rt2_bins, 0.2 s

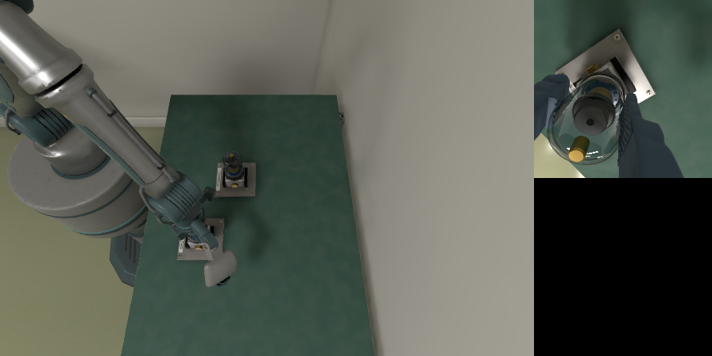R 347 -284 940, 2 0 -100, 55 -84 1, 58. Base. Camera 474 -535 1695, 8 46 -89, 99 -15 0

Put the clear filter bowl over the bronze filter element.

0 119 124 128 128 128 39 114 128 128 128
